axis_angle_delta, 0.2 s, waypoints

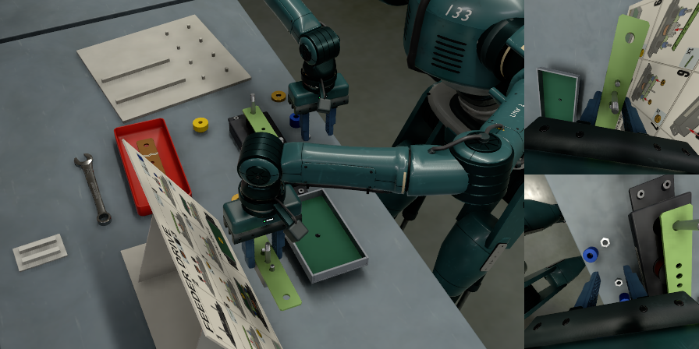R 298 -99 60, -1 1 -100, 99 -16 -1, 42. L 579 222 157, 0 -1 -100, 100 -8 0, 36. Base. Camera 933 973 1128, -31 -65 -69, -90 44 -2

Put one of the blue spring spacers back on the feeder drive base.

right position: -1.3 1.6 1.8; rotation: -0.04 0.03 -1.00 10.4
left position: 0.0 0.0 0.2; rotation: 0.91 -0.40 -0.02 0.1; gripper: 2.6
base: 0.0 0.0 0.0
